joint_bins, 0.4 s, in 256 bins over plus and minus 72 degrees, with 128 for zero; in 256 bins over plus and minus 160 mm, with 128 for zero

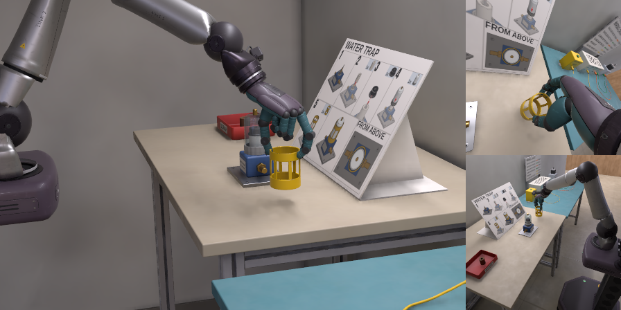R joints -15 30 -43 96 20 26 4, 585 -191 109, 0 0 -100, 80 -60 0, 50, tips 15 15 124, 24 79 125, 6 80 125, -10 43 56, -22 42 51. Torso joints 597. Base. Camera 137 -1566 494, 23 94 -26, 97 -25 -3

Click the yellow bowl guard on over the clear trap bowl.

123 123 122 122 122 139 132 93 128 128 128 128 128 128 128 128 128 128 128 128 128 128 128 128 128 128 128
